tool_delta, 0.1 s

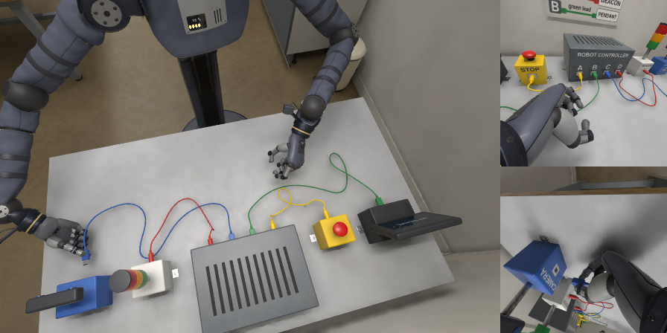R -457 770 48, 90 -1 -44, 1 100 0, 2, tips 16 34 125, 16 58 126, 6 44 66, -10 42 59, -22 41 53. L 85 748 306, -67 72 -18, -26 0 97, 14, tips 17 -27 106, 17 -68 108, 6 -44 74, -10 -40 66, -21 -40 59. Base. Camera 826, 2 92 38, 100 -2 0

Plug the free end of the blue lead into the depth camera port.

R515509506498504505498t500505499i501494497m500500500r500500500l500500500 L500500500500500500499t500500500i500500500m500500500r500500500l500500500 B500500500
